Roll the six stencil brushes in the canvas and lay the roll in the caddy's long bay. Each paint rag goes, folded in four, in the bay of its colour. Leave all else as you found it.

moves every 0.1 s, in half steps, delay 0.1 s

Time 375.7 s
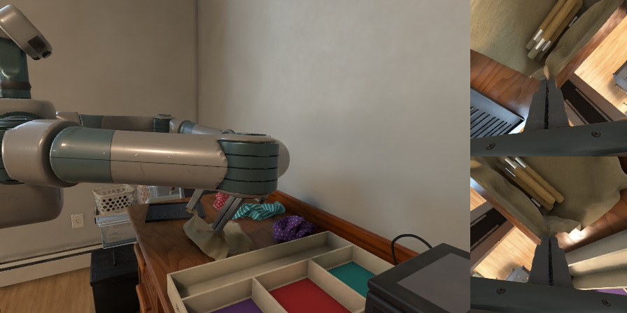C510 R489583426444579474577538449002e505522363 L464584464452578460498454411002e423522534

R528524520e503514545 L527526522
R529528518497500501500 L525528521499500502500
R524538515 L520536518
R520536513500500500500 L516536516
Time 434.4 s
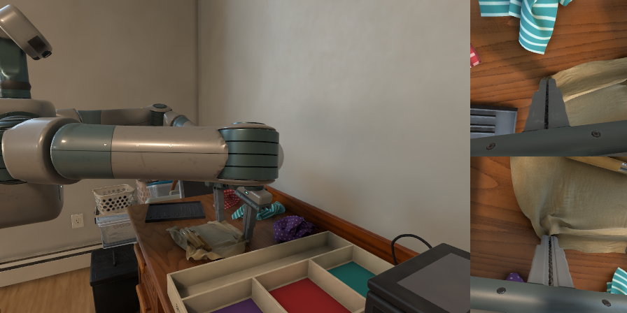C510 R510601453492599513444485582002e504517361 L487602485508599487552485416002e416510543

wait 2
R499498497500500500534 L495498504500500500534
R501498494 L493498508
R506498489 L492498511
R506498489 L489496512
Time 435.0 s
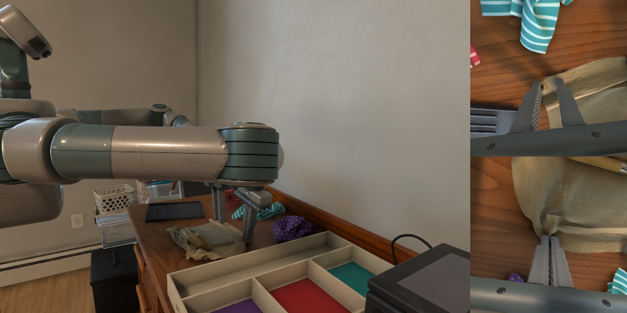C510 R511601452492599513444485582002e504517360 L486602486508599487553485416036e415510544

R506498489 L490496510
R505498491 L491496509
hold
L496498503
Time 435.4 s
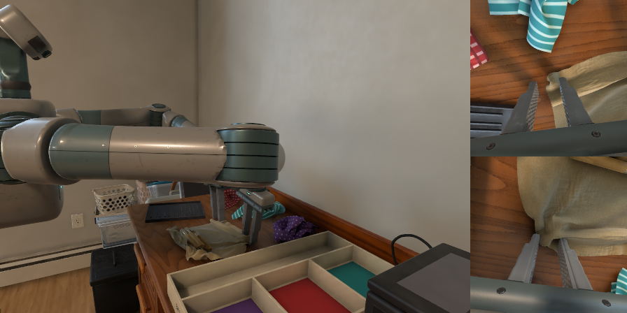C510 R512601450492599513444485582036e504517359 L485602488508599487553485416036e414510545

hold
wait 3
R496480498496500498500 L497486501504500502500
R496462495493500496500 L497472501505500503500
R492444493491500495500 L496456498509498505500
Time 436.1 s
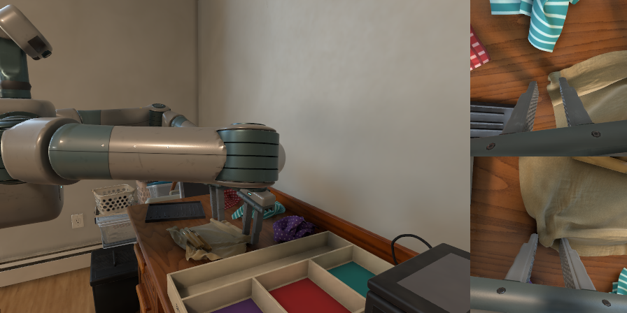C510 R512600450493599512444486582036e504516359 L485601488507599488553486416036e414509545

R488438489491500495500 L491450495509498505500
R479440484 L489448492507500504500e508458482
R468446476 L482450490e500464491
R451454464 L475454484e494468499
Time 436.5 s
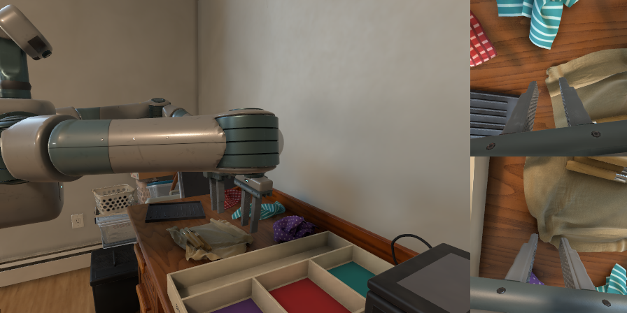C510 R510589447495600507444491582036e503510358 L484592487505600493553491416036e415501542

R438460455 L467458477
R422468446 L460462473
R415474439e486486447 L455466471
R420482447e487484454 L458474472
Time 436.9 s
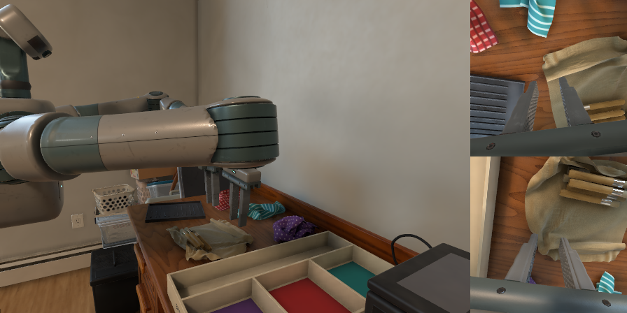C510 R501583440496600508444491582036e502507350 L479585484505600493553492416036e413497543

R435490457e490492465 L465480476
R458496477 L476490485
hold
R494500499
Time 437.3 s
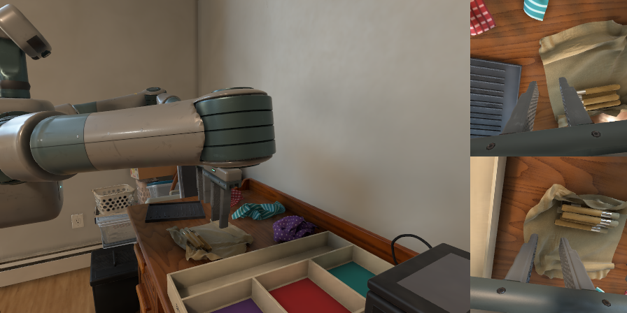C510 R489581432496600508444491582036e500505343 L473581479505600493553492416036e412493543

hold
hold
R482502490 L478502486
R465506481 L456508469
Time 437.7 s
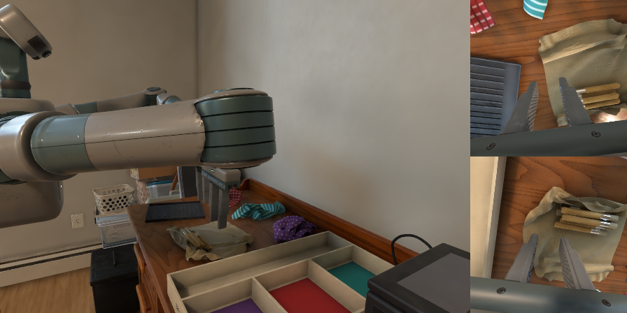C510 R488581432495600507444491582036e500505343 L472581479505600493553492416036e412493543

R444512465502500501500 L429512447498500499500e499492497
R433516456 L414516437e501488494
R434516457 L416514440
R448514467502498501500 L434510455497500501500
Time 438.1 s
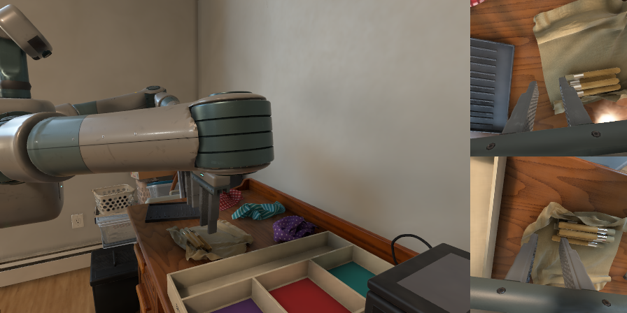C510 R478584425495600508444490582036e498507336 L460584470505600492553491416036e412491542

R470508484 L461504476497500501500
hold
hold
R497498501
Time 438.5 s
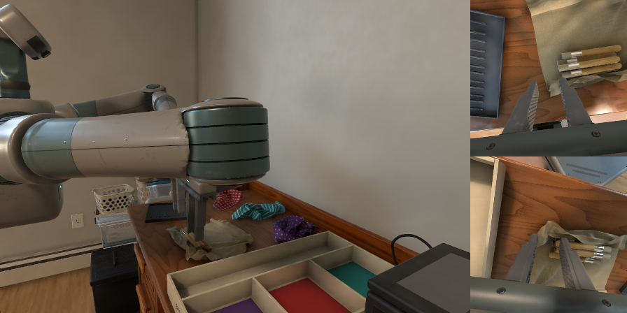C510 R473585422495599509443490582036e497508334 L453585465505600492553490416036e412491542

L496498498
R496498500500500500486 L496498500500502500494
R497498501500496500500 L494500499501506498500
R497498501501490498500 L493500501503512495500
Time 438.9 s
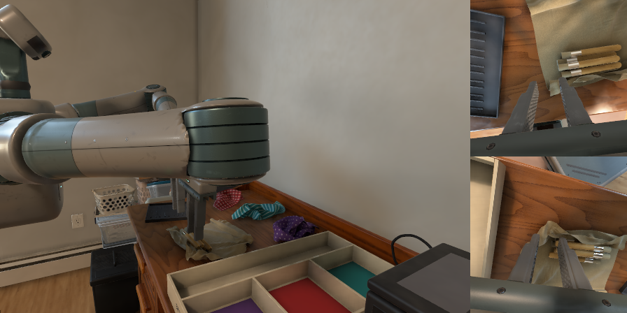C510 R473585422494599509443490582022e497508334 L453585465505600491553490416036e412491542

R497498501504480497500 L488498500507520492500
R496498500504472497500 L485498503508526490500
R495498502505468498500e498498492 L485498503508534489500
R495498502505464498500 L482500504509538487500
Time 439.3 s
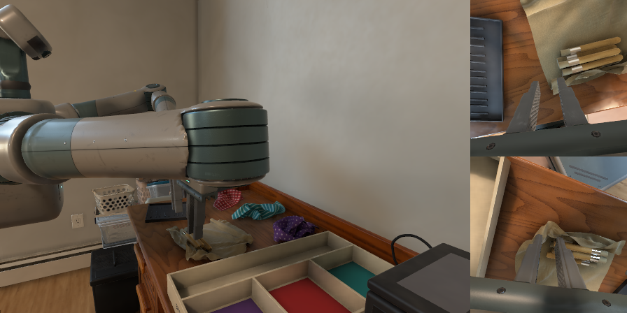C510 R473585422494599510433489573022e497509333 L451585465509599494541491409030e412489541

R494498503506462497500 L482498504511540488500
R494498503506462497500 L481498501511540488500
R494498503506462497500 L483498498511540488500
R494498503506462497500 L485500499511540488500
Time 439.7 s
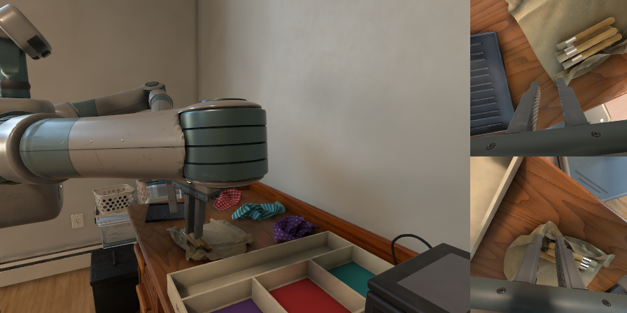C510 R473585422493599512417487555022e496509332 L449585465516599498515495401030e411487541

R491498504506462497500 L485500499509538487500e498486495
R491498504506462497500 L488498498509538487500e498486495
R493498505506462497500 L489498496510540485500
R494498503506462497500 L489498496512540486500
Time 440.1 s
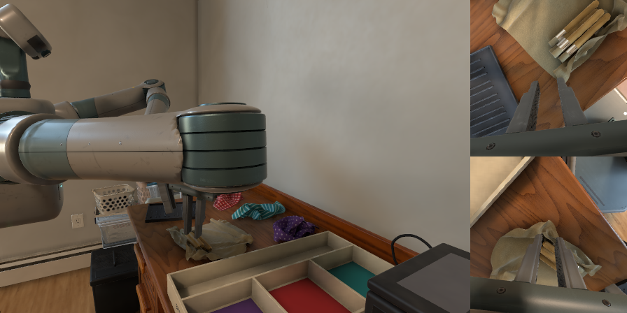C510 R471585423492599515406487532022e496510331 L447585465524597499490502400030e411485540

R493498505505462496500 L489500496513540489500
R493498505505462496500 L489500496515538490500
R492500507505462496500 L489502494516538491500
R492504507505462496500e502498508 L492504493521536491500
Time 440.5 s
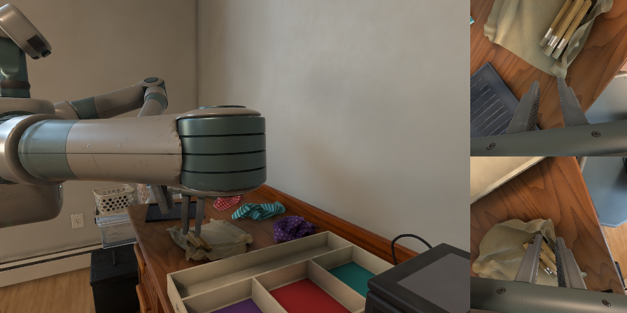C510 R471585424491598516401489508022e496511331 L445585464531595501466512407030e412483538

R489506508505462496500 L494506490523536492500
R489508508506462494500 L495508488523536492500
R489510508506462494500 L495512488523536492500
R488514509504462493500 L498514487523536492500e531492448
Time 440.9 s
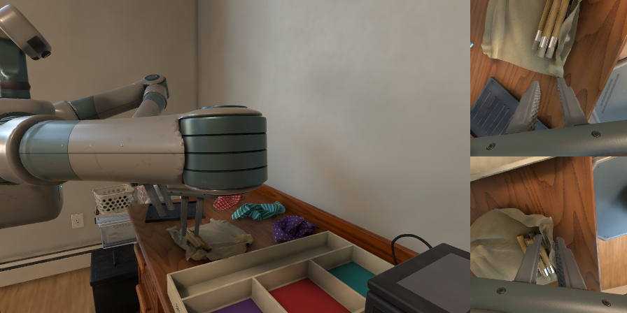C510 R469586425490598516402492483022e497511332 L444587462536593506446526420030e417481530

R489516512504462493500 L498518487523534492500e532494447
R487516511506464494500 L499518486523534492500
R490516510506466494500 L499518486520532493500
R490514510505470496500 L501514487519530494500
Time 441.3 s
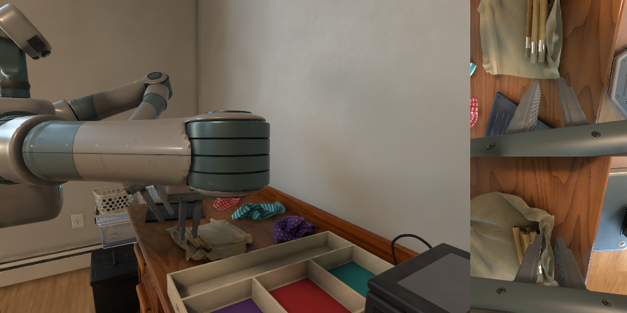C510 R468590427490598517408497460022e498513335 L444590460543590510432540438030e423481520

R491510509502476496500 L500512491515522494500
R492506507502482496500 L499508493511516497500
hold
L498500499503504499500
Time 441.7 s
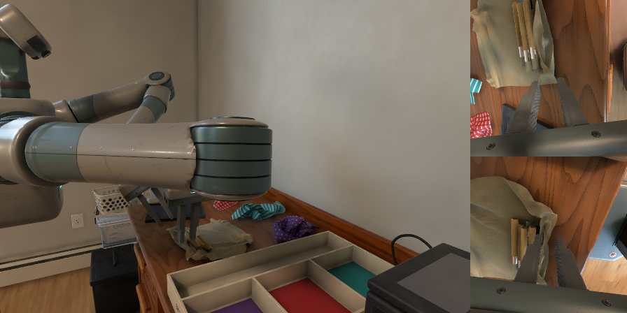C510 R466592428489598517415500447022e499514337 L445592458547588512426546452030e425481515

hold
hold
R496514503 L504510500
R495526504 L512522502
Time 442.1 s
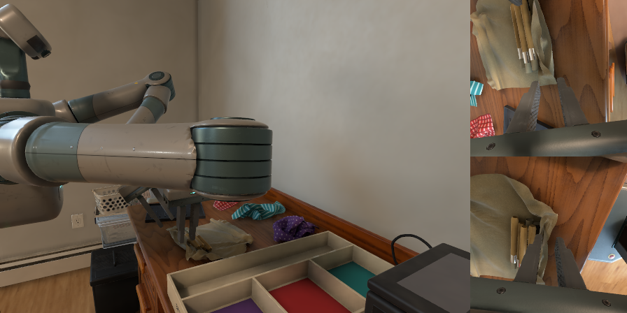C510 R466592428490598517416500446022e499515337 L445592458547587512425547453030e425482515

R495536504 L519530503
R497534505 L520530504
R495524504 L512520502
hold
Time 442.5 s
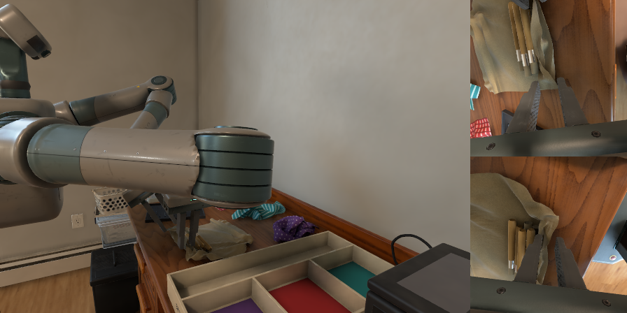C510 R466597429489598517416500447022e499518338 L448597458547587512425547453030e427486515

hold
hold
hold
R498500499500500500478 L499498502498500499490
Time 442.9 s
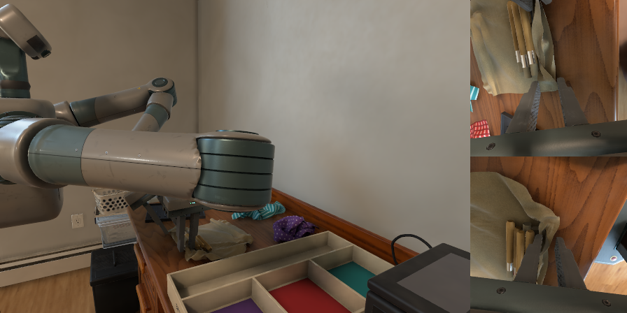C510 R466599429489598517416500446022e499519339 L449598458547587512425547453030e427487515

L499498502498500499490
L497498501500500500481
R497498501
hold
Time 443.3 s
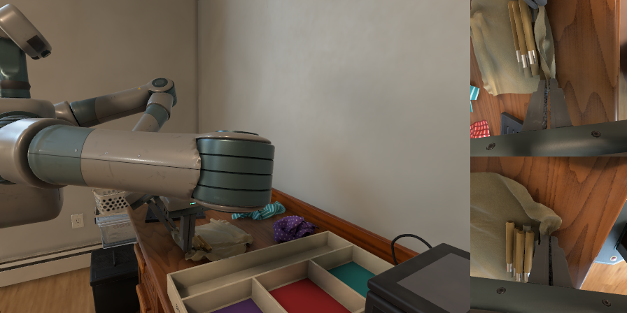C510 R466599429489598517416500446002e499519338 L449598458547587512425547453002e427487516

hold
hold
hold
R496492500 L496494500494500506500
R496486500499500502500e499486502 L491488500490500515500
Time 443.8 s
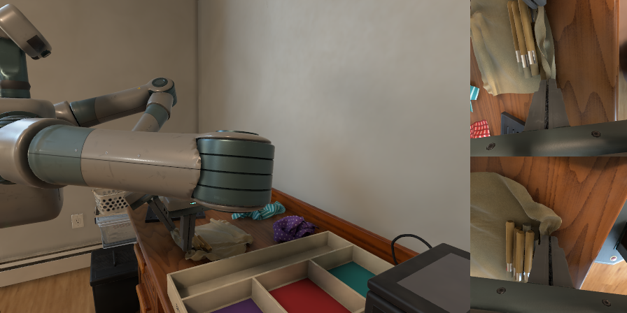C510 R466599429489598517416500446002e499519338 L449598458546588511425546453002e427486516

R494476499498500504500 L488478500482500524500
R494472499497500505500 L487470499476502530500
R496468500497500505500 L488468500475502534500
R498468499495500504500 L493468501474500536500
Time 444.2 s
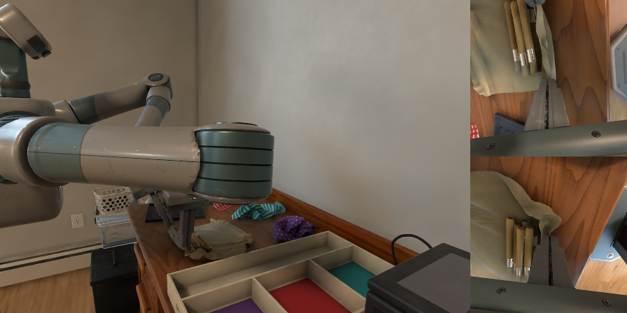C510 R465595429487598516416498447002e499516338 L447594458533595502419529449002e421482524

R499468497494500506500 L496470503475500537500
R498470499494500506500 L497472501475500537500
R500474500497500505500 L497476501478500531500
R499478502497500505500 L495482502483500523500
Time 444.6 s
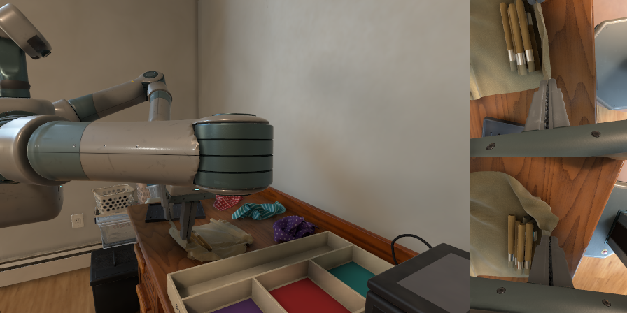C510 R465589429483598513416493447002e499513339 L447589458508599485416499447002e412480536

L495490502491500513500
L496494500
Le500500500
hold
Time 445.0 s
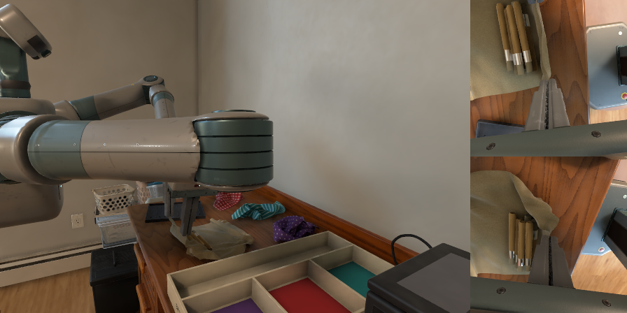C510 R465587429482598512416491447002e499512339 L447587459502598481416492447002e411482539

hold
R504492505498500504500 L503494506497500505500
R510488510493500508500 L511490513495500509500
R521486516491500513500 L520488518490500515500
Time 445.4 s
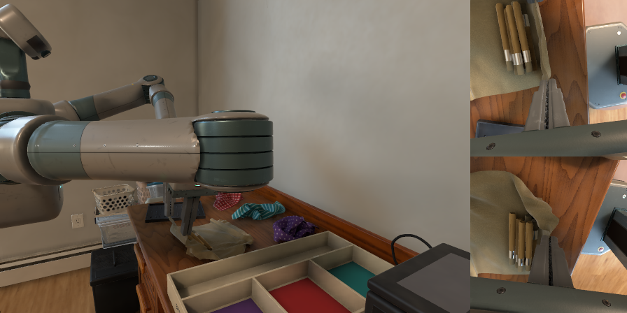C510 R466587429480597512416489447002e499512339 L447587459501598480416490447002e411482539

R529488523488500518500 L527490522487500520500
R536496526485500524500e514502549 L536496526484500525500
R541506529483500527500e516508561 L540506527483500527500
R540518527479500530500 L540516527481500531500
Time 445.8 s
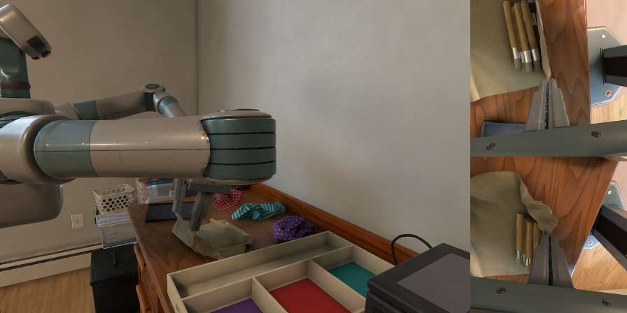C510 R472586433468595504418474448002e501512345 L453586463487595472418474448002e410490543

R537524525479500530500 L535524524480500532500
R531534522478500531500 L531532522479500534500
R528538520480500532500 L526538519478500531500e533592477
R519540515481500531500 L520540513479500530500e528584474
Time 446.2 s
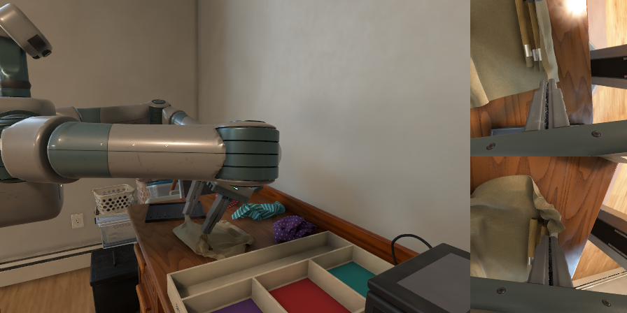C510 R480592438447584490428448454002e504519362 L461591468466584458428448454002e416510542

R514538512483500527500 L515538510484500525500
R508528507487500520500 L508530507487500520500
R505520503491500513500 L503522504492500514500
R502510501494500506500 L499512502495500509500
